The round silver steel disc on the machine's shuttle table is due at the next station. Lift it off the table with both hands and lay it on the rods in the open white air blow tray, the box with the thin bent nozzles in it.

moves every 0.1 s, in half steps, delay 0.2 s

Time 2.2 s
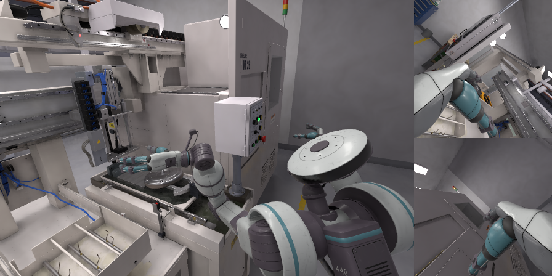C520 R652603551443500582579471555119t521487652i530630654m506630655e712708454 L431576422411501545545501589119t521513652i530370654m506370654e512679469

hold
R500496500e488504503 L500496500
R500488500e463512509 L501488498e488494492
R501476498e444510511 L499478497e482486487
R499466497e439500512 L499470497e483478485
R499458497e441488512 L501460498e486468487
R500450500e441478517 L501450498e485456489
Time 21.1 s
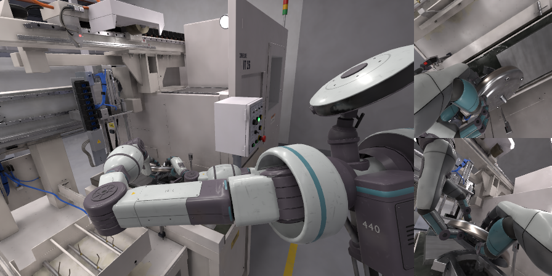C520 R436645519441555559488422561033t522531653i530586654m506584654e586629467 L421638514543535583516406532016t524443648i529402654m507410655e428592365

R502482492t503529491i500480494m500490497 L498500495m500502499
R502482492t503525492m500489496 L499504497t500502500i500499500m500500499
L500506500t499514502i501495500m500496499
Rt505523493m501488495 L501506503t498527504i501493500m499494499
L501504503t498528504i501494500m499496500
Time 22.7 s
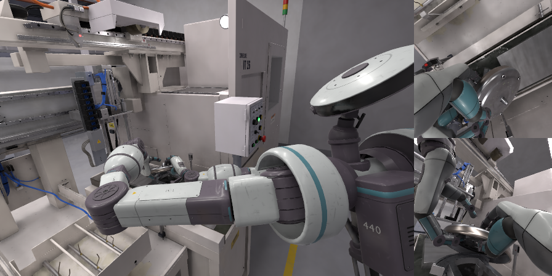C520 R436643519440553560488420558023t519539651i531582653m506584654e587629467 L420639514542539582516408535057t521477654i530393655m506407655e428592367

L488510497476480485500i499501500
Rt509523493 L490510498476480485500
L493512506483482485500
L503514521498490490500i500501500
L510514536511494496500i500502500
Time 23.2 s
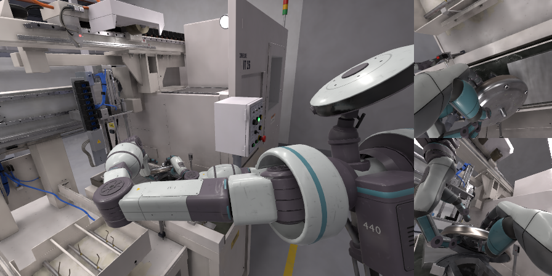C520 R436643519440553560488420558023t520539651i531581653m506584654e587629467 L416643513534549581495416553055t521477654i530396655m506407655e430593375

L515514540514496498500i500503500
L515514538514496498500i500503500
L515514538515496496500i500503500
L513512533514496498500i500503500e503510508
L508506517i500503500
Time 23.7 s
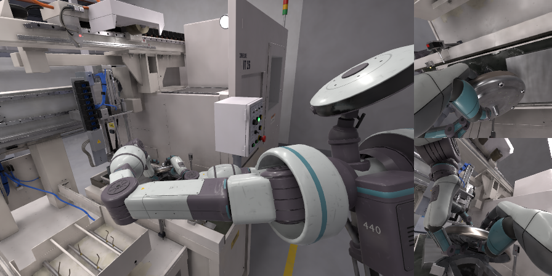C520 R436643519440553560488419558023t521539651i531581653m506584654e587629467 L418648523531542585486413548054t521477654i529398655m506407655e431597381

hold
hold
Rt509523493 Lt500497500m500503500
Lt500495500i501500500m500505500
Lt500495500m500505500
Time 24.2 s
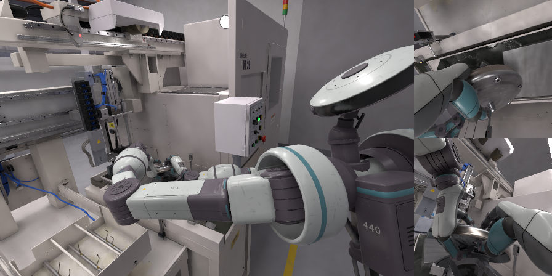C520 R436643519440553560488419558023t521539651i531581653m506584654e587629467 L420649527530536588484411542052t521477654i529402655m506407655e432599382

Lt500495500m500505500
Lt500495500m500505500
Ri498483494m501486494 Lt500495500m500505500
Lt500494499i499500500m500505500
Lt500494499m500505500
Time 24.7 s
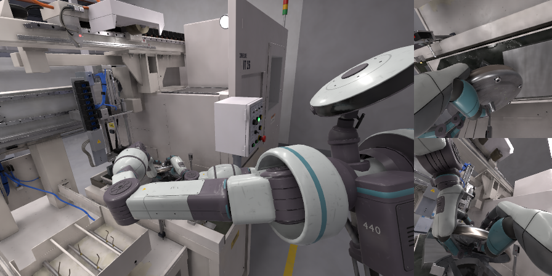C520 R436643519440553560488419558023t522539651i531581653m506584654e587629467 L420649527530536588484411542042t521471654i530402655m506414655e432599382

Lm500505500
Lm500505500
Lt500498500m500505500
Lm500505500
Lt500498500m500505500
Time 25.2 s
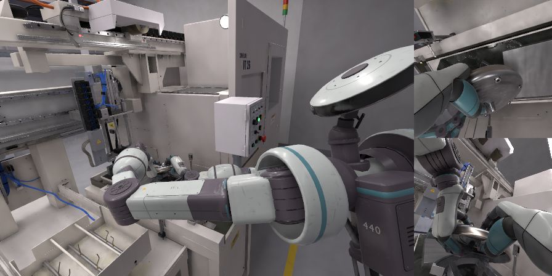C520 R436643519440553560488419558023t522539651i529581653m506583654e587629467 L420649527530536588484411542031t521463653i529402655m506422655e432599382

Lt500497500m500505500
Lm500506500
Rt507522494i500484495 Lt500497500m500506500
Lt500497500m500500499
hold
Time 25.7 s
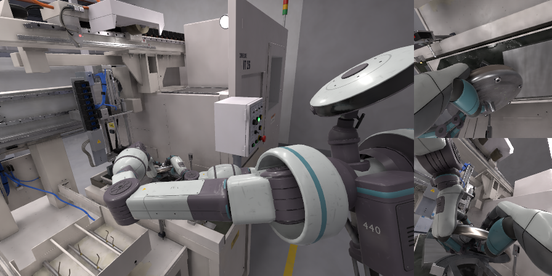C520 R436643519440553560488419558023t522539651i529581653m506583654e587629467 L420649527530536588484411542024t522460653i529402655m506429655e432599382

Lt500497500
Lt500497500
hold
Lt500493497i500507499m501504498
Lt502481493i500515498m501508497
Lt503471487i500521496m501512495
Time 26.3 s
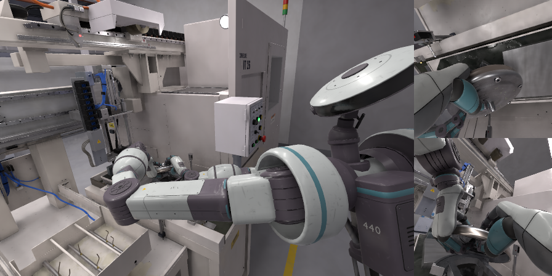C520 R436643519440553560488420558024t522538652i530580653m506583654e587629467 L420649527530536588484411542021t522456653i529402655m505428655e432599382

Lt503471487i500514497m500512494
Lt503469487m500515494
R502490496 L500498496498500499500i500499501m501516493
R504490497 L501496498505498498500t504469487
L503494499512496497500m502517492
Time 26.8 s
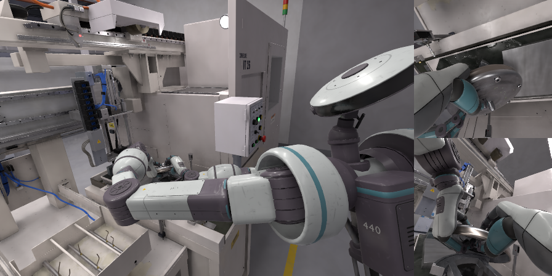C520 R436643519440553560488420558024t523538652i530580653m506583653e587629467 L420649528530535589484410541007t522453652i529422651m505429655e432599382

R505492498494502499500 L502490501517494497500
L500488504520494496500
R505490498496504500500 L500482504523494498500t502475489i500507498m500519492
R504490495495504502500 L500478504525492498500m500519493
R505490494496502503500 L500474504525492498500
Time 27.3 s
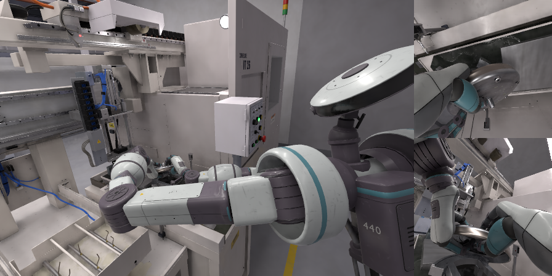C520 R436642520440552561488419558023t523538651i530580653m507583654e587630467 L420648528528522593481406528006t523449652i529420652m507424655e431601376

R506490492496502503500 L502468505527494499500
R507490490496502503500t505519494i499484495m500486494 L503464508527494499500
R506492487496502503500 L503460508529494498500t502476488m500522491
R505492485496502503500 L502458510532494497500
R503494484496502503500 L504456511534494498500
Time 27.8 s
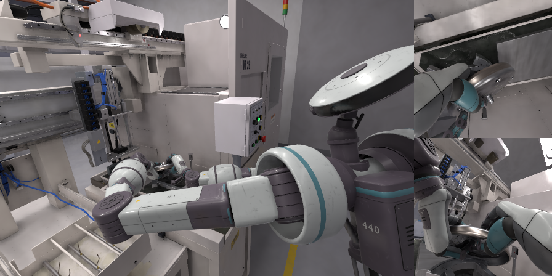C520 R437641521439548563492418556018t523542651i529579653m506583653e588630467 L420645528525505597482402510009t524446651i529417653m507417658e430602368

R500496485497500501500t504515495m500486494 L506452511536494499500
R501494483496500503500 L506446511537494497500
R503492479498500504500 L505440509536492499500
R504494473498500504500e499500497 L504438506537492502500t500482492m501533489
R503494466497500505500t504514496m501483494 L506424501534496503500
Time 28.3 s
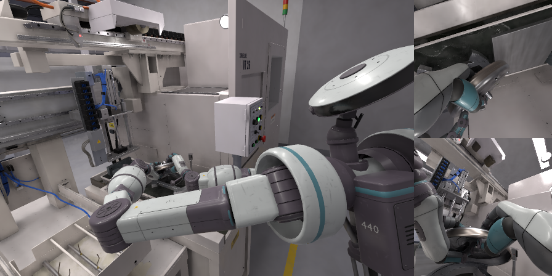C520 R437639521438544565496416554016t523544650i529577652m506584653e587631467 L420642528524488596482402492013t526442649i529408654m506409659e430605363

R503494461498500508500 L507420494531498505500
R502496459498500508500 L507422490530496507500
R501496461499500506500 L511428490530498507500
R499500469498498504500 L510434498527498504500
Rt502516495
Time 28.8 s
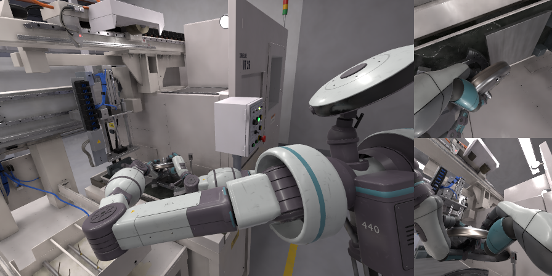C520 R438636515436536568503413549020t524542651i529579653m506586653e587632466 L420636523526479594491402481014t526441649i529407655m505407660e430604356

hold
R501508489 L509450518
hold
R498502477 L507444503520494494500
R494498466492494498500 L502440490520492496500
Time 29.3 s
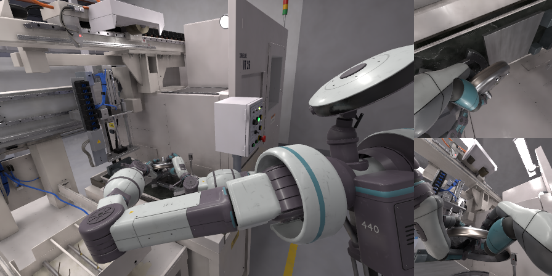C520 R438635514436534569505412547020t524542651i529579653m506586653e586632465 L420634522527478594494402479014t526441649i529406655m505407660e429602354

R492494452492490498500t501516495e504500502 L497436472520488496500
R490492440493488497500e506500505 L495434458520484496500
R489490429493486497500e507504503 L494432446520480496500
R491490425493484497500e508508502 L495432440519480498500
R493492430493484497500e508506502 L498434448519480498500
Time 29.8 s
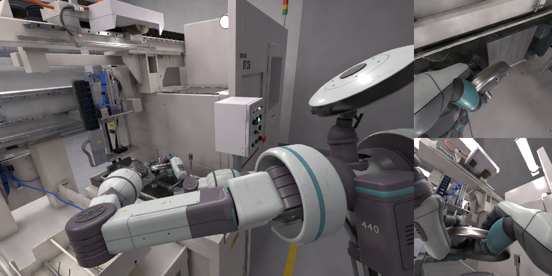C520 R435632505432534565503412548020t523542651i529579653m506586653e586632465 L417631512519478596496402478014t526441649i529406655m505406660e428594345

R496498443492486498500e506504501 L502438463519482498500
R499502451494488499500 L506442474519486498500
R499502460495490497500 L505442485519486498500
R498504466 L503448493516488499500
R500504471493494497500 L503448499516488499500
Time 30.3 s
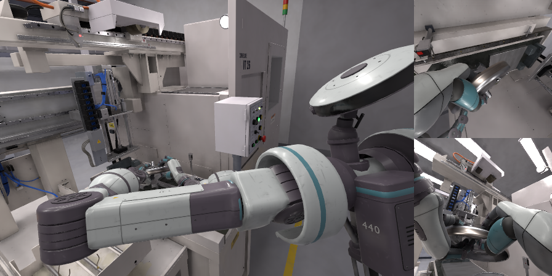C520 R433629491426534558498412548019t522543651i529579653m507585654e588633465 L414628494507478597500403478016t526441649i529405655m505404661e429573330

R500504471493492497500 L503448499516488499500
R500502471e503498504 L503450499516488499500
R500504467495494496500t502522492i500486496m500488497 L503464493514488498500e502544477
R498508453494488495500 L503484470512484497500e506544463
R496512437494484495500 L502496444509478495500e513530444
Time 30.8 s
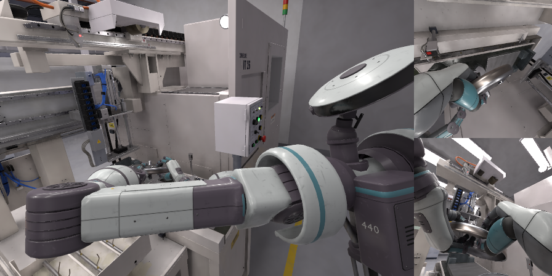C520 R432628484423533554497412548024t524541652i529584653m506588655e588634465 L412621487499476597503403476018t524439648i529403655m505398661e431563325

R494510422494480493500 L501496423508472497500e519510440
R497506421494480493500 L501490421510472498500e521502441
R499504422494480495500i500479494 L502486424512472497500e522502444
R497506426494480495500 L500484425514472498500e523506440
R494504427495480496500 L494460429519472502500e525506446
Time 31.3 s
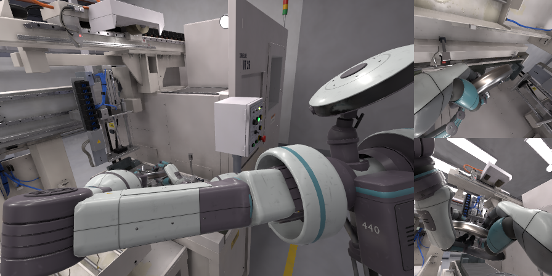C520 R430627470417533546491412547022t523545650i529586654m506590656e589634465 L411621471483477596508403479017t525440648i529404655m504399661e435558312

R495504425497480496500t503514495m500486495e506528483 L493454430520470505500
R498508424497480496500e507542475 L496462428519470507500
R499510427497480496500e503526484 L495464429518472508500
R495510429497480496500 L494466433518472508500
R495514431497480496500e501528478 L492472432518470508500
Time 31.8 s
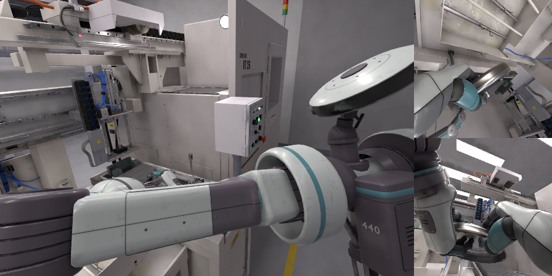C520 R428628450411533530483412545016t522548649i529582653m506587655e589639462 L409624445458481589512402484017t527439648i529403655m504400661e443549300

R495518431497480496500e502538472 L492474432520470509500
R495516431497482496500e499524479 L493474430519470511500
R495516431497482496500e492508488 L492474432518470513500
R494522433497482496500e494512484 L492478432518470513500
R492526437498482495500e497532468 L491484434518470513500
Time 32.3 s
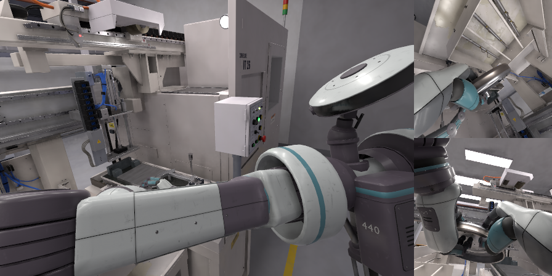C520 R425631433406532515477412540015t521548649i529582653m506586655e589646457 L408625424439480576516402487017t526440648i529403655m504400661e449544291

R492528437498482495500t505515494e498532466 L490486436517470515500
R490530436499482497500e494518475 L488490435517470515500
R489532438499482497500e490516473 L488492435517470515500
R489540438500482496500e493534457 L488500435515470516500
R488546439500482496500e494534455 L486504436514470518500
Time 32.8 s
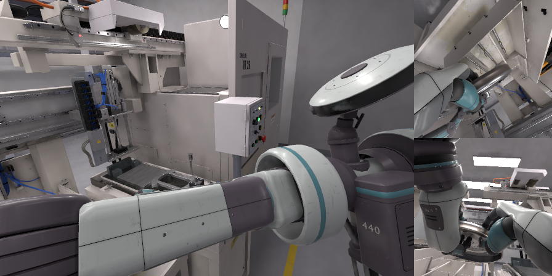C520 R421636416405530500472411535015t521549649i529582653m506586655e587652449 L406630403423478560520403491017t526440648i529404655m504400661e453543286

R488550441498486495500t506514495e488520464 L485508442514474518500
R490548447498490495500e489518462 L483510450515482516500
R495546458e498532453 L485508462515488516500
R500538467e501532456 L486500474
R505528480e501518474 L488490488508496511500
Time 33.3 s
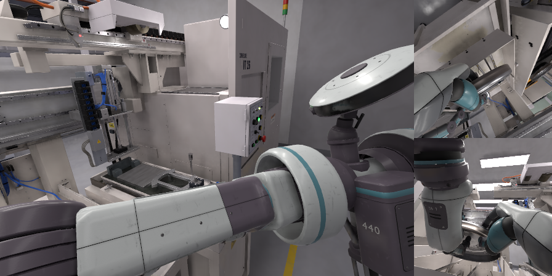C520 R416647400405530487468410531015t522549649i529582653m506585655e584659438 L404640385413477545523403495017t526440648i529404655m504400661e453546285

R505518494e503508488 L488480501504496502500
R504516500 L490476507498496495500
R504516502499500493500 L489478508495498491500
R504516502 L489478508494498489500t500486492i500521495
L490478507493498486500
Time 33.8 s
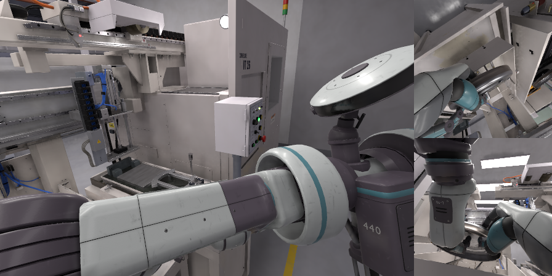C520 R416650396405529487469410531016t523548649i529582653m506586655e584662432 L403643382411486544515401500013t526439648i529407655m504404661e454544285

L492480507495500491500
Le502502496
hold
hold
Rt503511496i500488497m500491497
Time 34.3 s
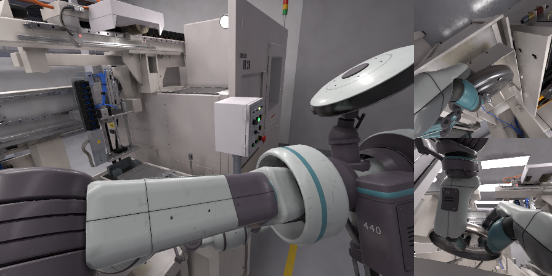C520 R416650396405529488469410531016t523548650i529582653m506586655e584662432 L402644383410501544503400507009t525438647i530409654m504407661e456537286

Rt501503499i500496499m500497499
Rt500499500i500501500m500501500
R501512503
Rt500499500i500499500
Rt500499500i500498499m500499499
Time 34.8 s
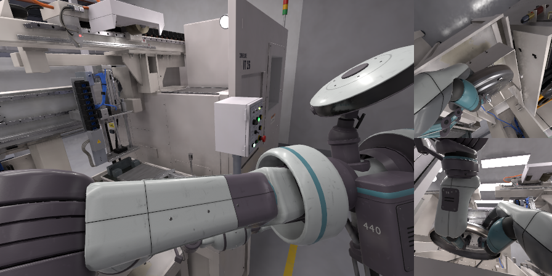C520 R416651397405530487468410531020t523547650i530586654m506589655e584663432 L402644383410500544503400507009t525438647i530409654m504407661e455537286

Rt500496500i499500499m500500499
Rt499487502i499504500m500503499
Rt499480503i499509501m500506499
Rt499478503i500513501m500509499
Rt499481502i500516500m500511499
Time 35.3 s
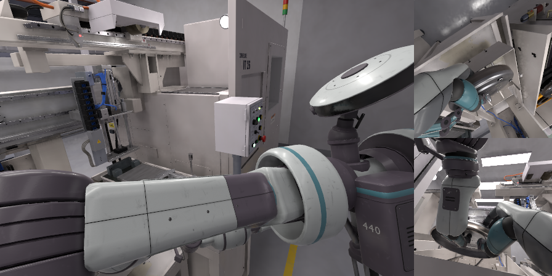C520 R416652397406531487466411531035t522538651i529592654m506595655e584663432 L401643383410499544504400507010t525438647i530409654m504407661e456537286

Rt500487501i501514500m500510499
Ri501504500m500504500 Lt500486493
Ri500496500m500498500
R511496501t500498500i500493500m500495501
R533494504i500494500m500495500
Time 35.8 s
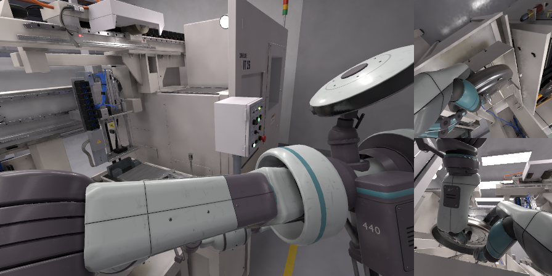C520 R416653397406532487466411531073t522515653i530610655m506608654e584663432 L401643383410499544504400506010t525439648i530409654m504408661e456537286

R558490512
R579478519e566518539
R590468524m500498500e573510552 L502486501
R596460521e578504556 L495488506504500502500
R602458519e579500557 L484490510
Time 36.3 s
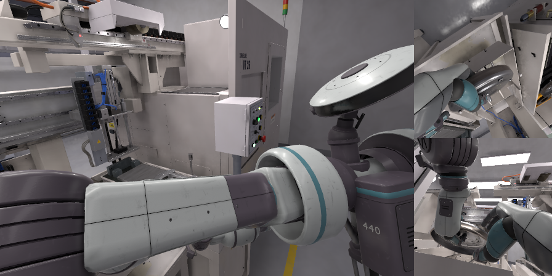C520 R429650400406532488465411531068t522514654i530603655m506602654e594666436 L401643383410499544504400506010t525440648i529410654m504408661e456537286

R603458515e579494557 L469492514503500499500
R593462514e571492551 L460492519502500496500
R556476508e542494528 L451496524500502496500
L448496527499502493500e489506515
L445490527500502491500e490502517
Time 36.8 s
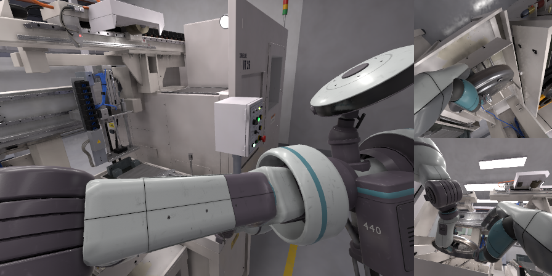C520 R454640405406532488466411531068t522514654i530602655m506602654e615666452 L394643387410503544500400507009t524440648i529411653m505410661e454537288

L447486528502504492500e491494520
L449484529500504491500
L451482530498504490500i500515497
L453482531499504488500
L451484530499504488500
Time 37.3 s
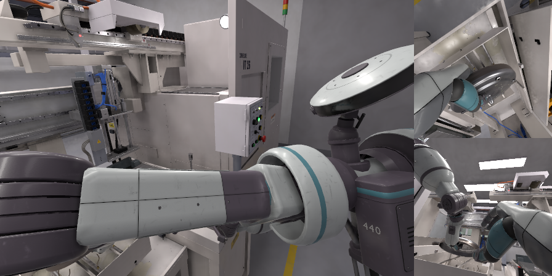C520 R455639404406532487466411531068t522514654i530602655m506602654e616666453 L379643394412513546491401511007t523440648i530413653m505412661e451535295

L449482529499504488500e490478541
L451480530498504486500e490476544
L456480528498506486500e492470549
L461482526499504488500e492470549
L469484519500504491500e495476544
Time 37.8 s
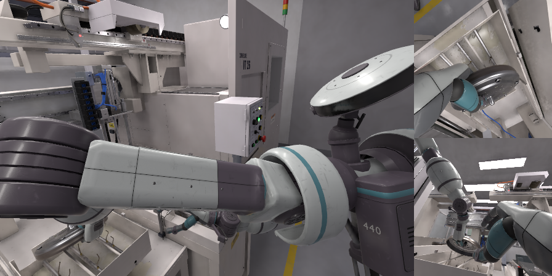C520 R455639404406532487466411531068t522514654i530602655m506602654e616666453 L366641402416526548479403515007t522442648i530415653m505413660e447529306

L478488514501504494500e496484531
L489490506e499490517
hold
hold
hold
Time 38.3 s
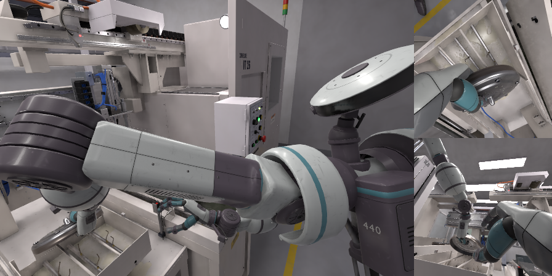C520 R455639405406532487466411531068t522514654i530602655m506602654e616666453 L359640406419531549474405517007t522442649i530416653m505414660e445524315

L505492498501500498500
hold
R505498498
R506496496
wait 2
R504498500
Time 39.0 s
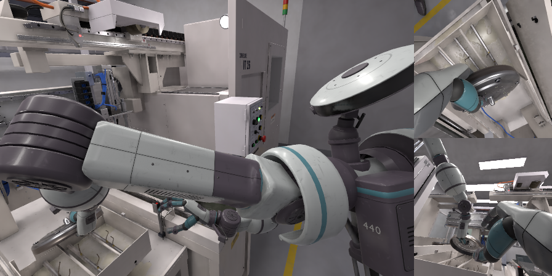C520 R455639404406532487466411531068t522514654i530602655m506602654e617666452 L359640406419531549474405516007t522442649i530416653m505414660e445524315

hold
Lt502486494i500508498m501527490
Lt502491496i500504499m501525490
L503498499t501495498i500503499m501515495
Lt500499499i500501500m500503499
Lt500500499i500500501m500499500
Lt500500499i500499500
L503496499t500501500m500500499
Li500500499
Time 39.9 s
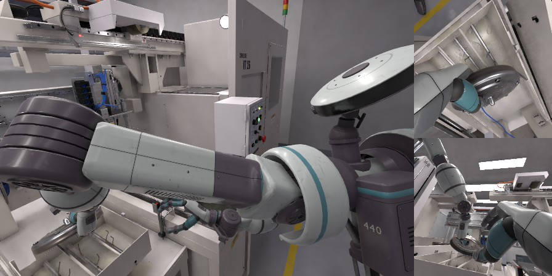C520 R455639404406532487466411531068t522514654i530602655m506602654e617666453 L359640406418530549474405516010t522444649i530414654m505412660e445525315

Lt500503501i500499500m500499499
hold
L505498498t500503500i500499500m501499499
L509494495t499515503i500494501m501499497
L514490493t499515503i500496501m501502496
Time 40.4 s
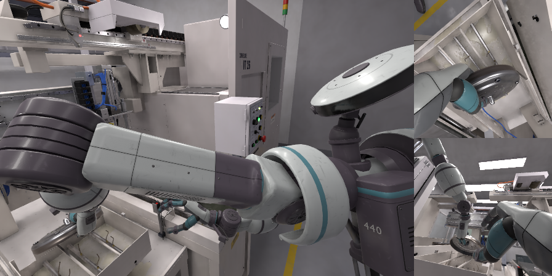C520 R455639404406532487466411531068t522514654i530602655m506602654e617666453 L359640406418529550475404515016t522446649i530410653m505409660e445525315

L518480491t500518503i500493501m500502496
L523476489t500512502i499495501m500503498
L526474486t500512501i499493500m500501498
L526474486t500509500i499495500
L526474486t500510500i500494500m500499498
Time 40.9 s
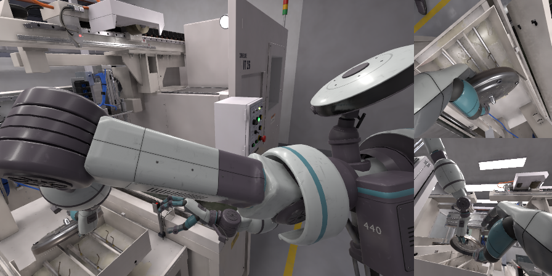C520 R455639404406532487466411531068t522514654i530602655m506602654e617666453 L363636404418529550475404515044t521467653i530397655m506407656e448521313

L524476487t500508500i500495500m500500497
L526478486t500506500
L526480486i500503500
L523484489i500505501
L518486491i500506501m500508499
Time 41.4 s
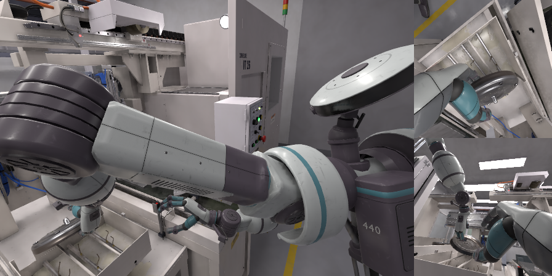C520 R455639404406532487466411531068t522514654i530602655m506602654e617666453 L368631401418530550475404515067t521479653i529384654m506399654e453515310

L513490495i501507501m500510499
Li501508500m500511499
Li500508500m500512499
Li500507500m499512499
Li500506501m499512499
Li500506501m500512499
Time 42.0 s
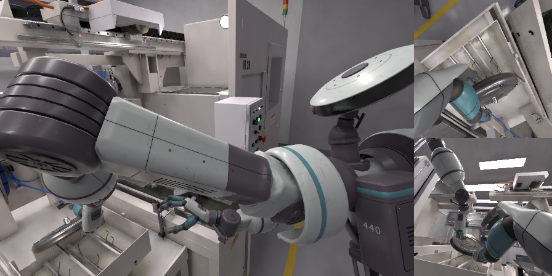C520 R455639404406532487466411531068t522514654i530602655m506602654e617666453 L370630400418530549475405516064t521480653i530390654m506400654e455513309

Lm500512499
hold
Lm500511498
hold
Li500503500
Li500502500
L511498496m500511497
L512508492
L516518490498500495500i500501500e498504499
L518524489
L520530490498500495500
